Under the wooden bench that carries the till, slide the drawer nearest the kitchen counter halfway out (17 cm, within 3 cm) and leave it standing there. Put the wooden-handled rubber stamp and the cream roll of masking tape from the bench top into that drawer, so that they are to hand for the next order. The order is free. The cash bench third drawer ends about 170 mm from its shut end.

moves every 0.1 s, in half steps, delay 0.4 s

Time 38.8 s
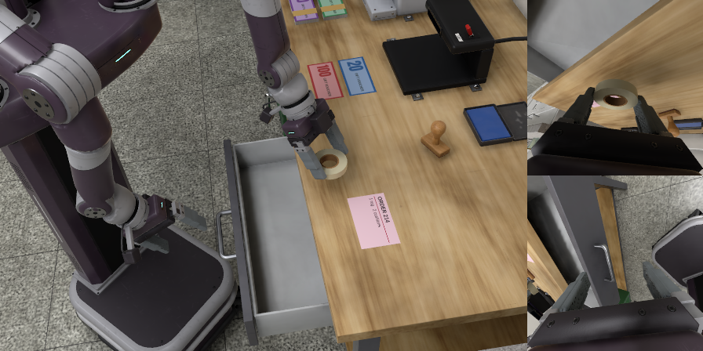C549 R440743425550585519416552488094e420625409 L515725448537586466567500574070e476608479

L452508446497538500500
L452508446499540498500
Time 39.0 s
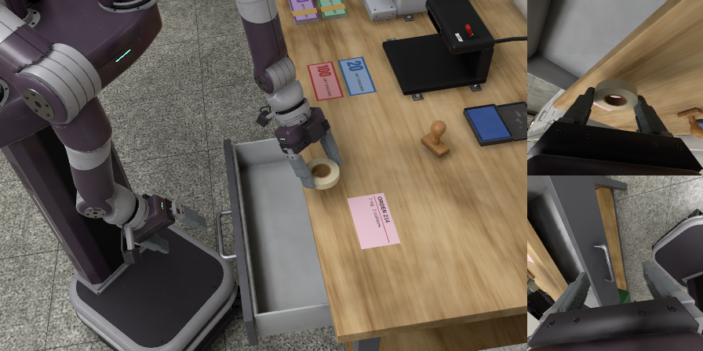C549 R440743425550585519416552488094e420625409 L510726442532587462578499563070e475609476

L452510446500540500500
L453512448498538501500
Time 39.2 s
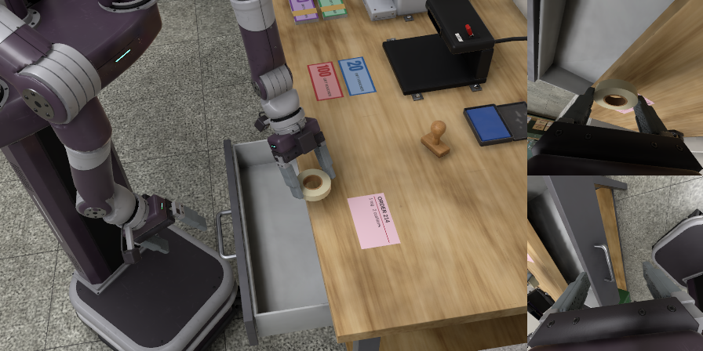C549 R440743425550585519416552488094e420625409 L505727436526587457586500551070e474610473

L459520456498532501500
L468532467500526500500
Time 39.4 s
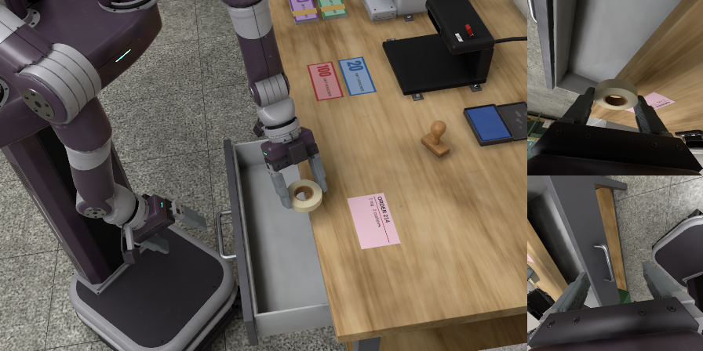C549 R440743425550585519416552488094e420625409 L500728430519586454593499538070e473612470

L479542481500516500500
L491544495
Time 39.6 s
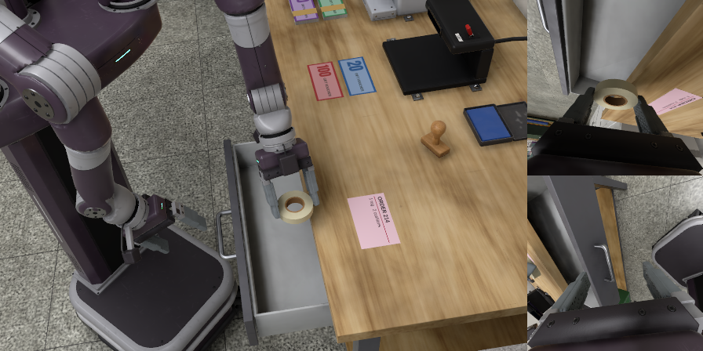C549 R440743425550585519416552488094e420625409 L494730423511587451598500521070e473613467

L497528500
hold
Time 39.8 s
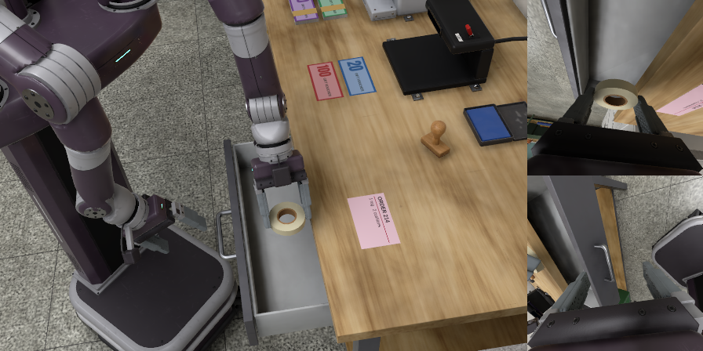C549 R440743425550585519416552488094e420625409 L491733421507587451599500514070e472617464

hold
hold
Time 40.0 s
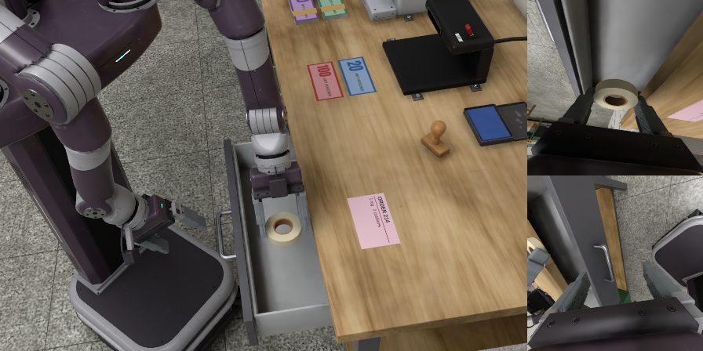C549 R440743425550585519416552488094e420625409 L490740420505587450599500511070e473622463

L493528501499500498500
L490558500
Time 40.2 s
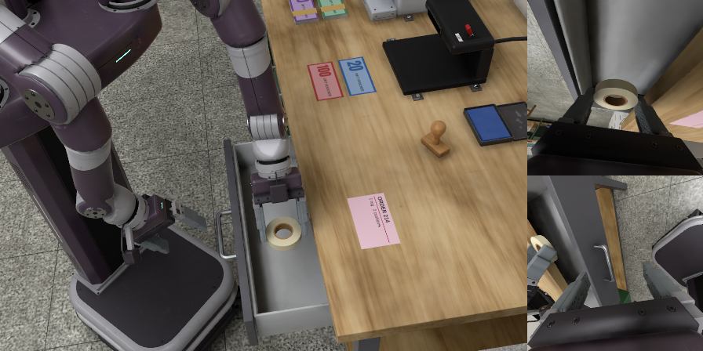C549 R440743425550585519416552488094e420625409 L490740420505587450599500511070e473624463

L493580501
L496590501
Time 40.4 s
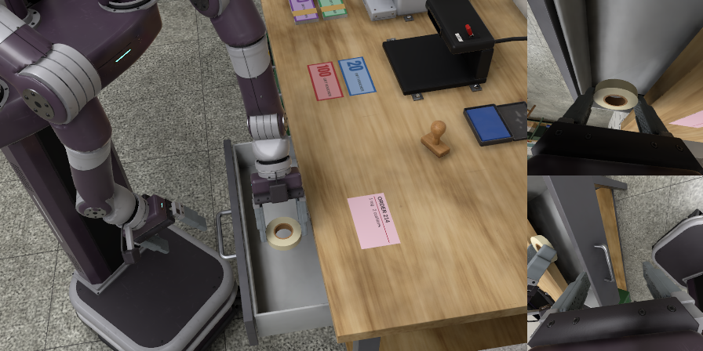C549 R440743425550585519416552488094e420625409 L490740420506587450599500512070e473623463

L497578502
L498558504
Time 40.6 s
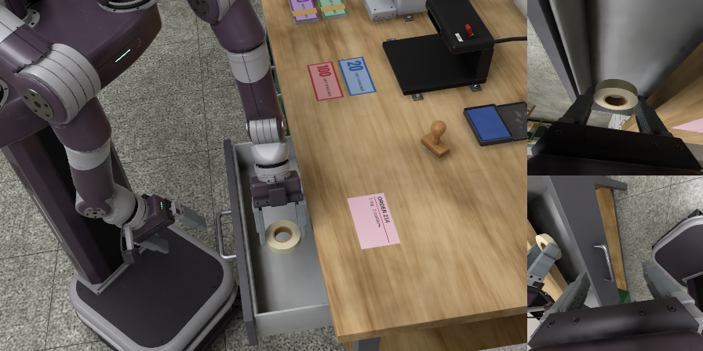C549 R440743425550585519416552488094e420625409 L489749419506586450599500511070e472630463

L500540503
L498524501
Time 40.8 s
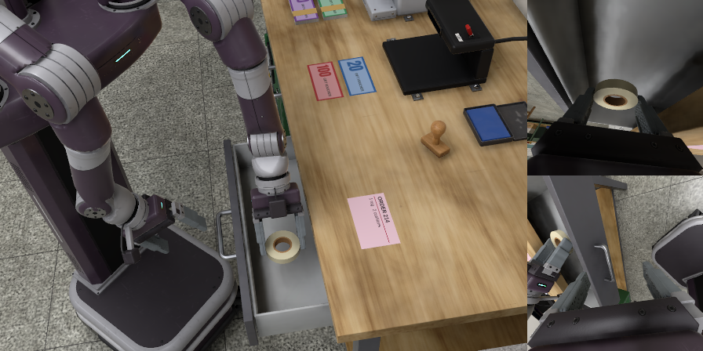C549 R440743425550585519416552488094e420625409 L489759419505587450599500511070e472640462

L498510501
L498502501
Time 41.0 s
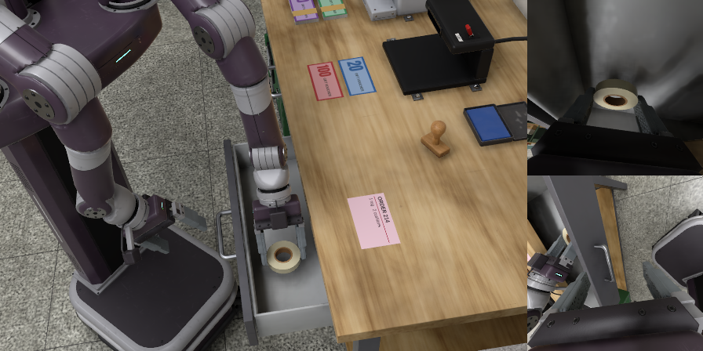C549 R440743425550585519416552488094e420625409 L489765420506586450599500511070e472647463

hold
hold
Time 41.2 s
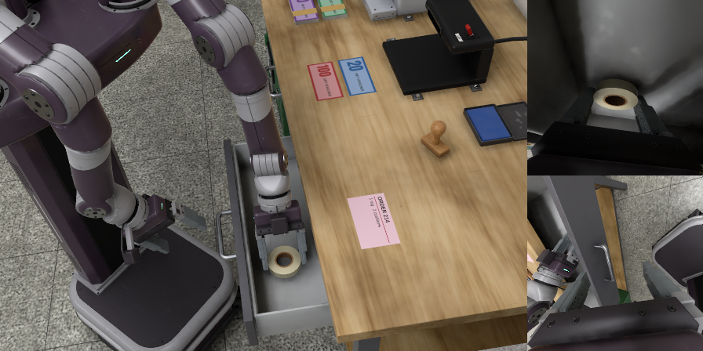C549 R440743425550585519416552488094e420625409 L489767419506586450599500511070e471650463

L498498501500500500512
hold
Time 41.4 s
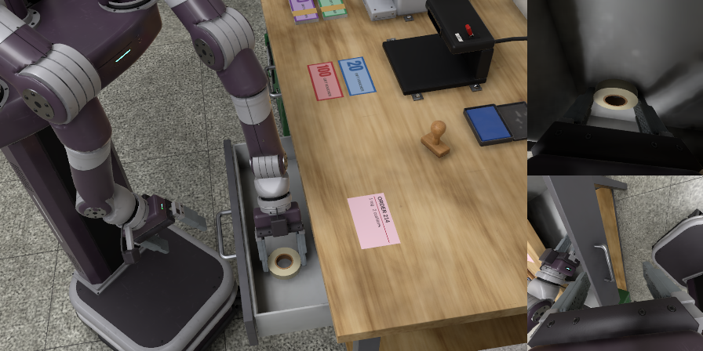C549 R440743425550585519416552488094e420625409 L489767419506586450599500512070e471651463

hold
hold
hold
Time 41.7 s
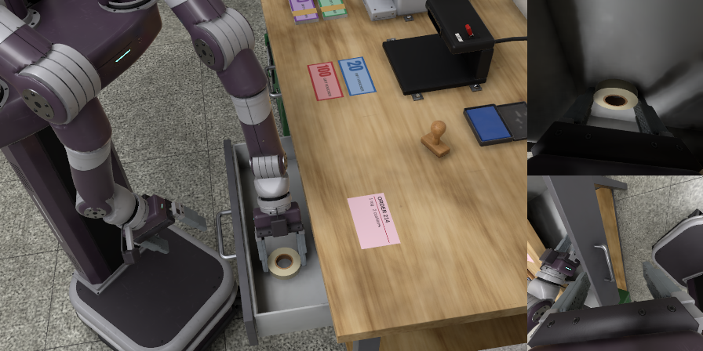C549 R440743425550585519416552488094e420625409 L489767419506586450599500512078e471651463

hold
L498468501
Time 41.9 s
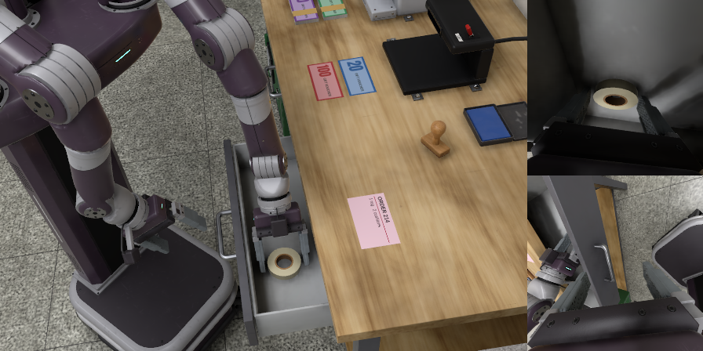C549 R440743425550585519416552488094e420625409 L489767420506586450599500512082e471651463

L497436500
L497410500
L497396500
L500388500
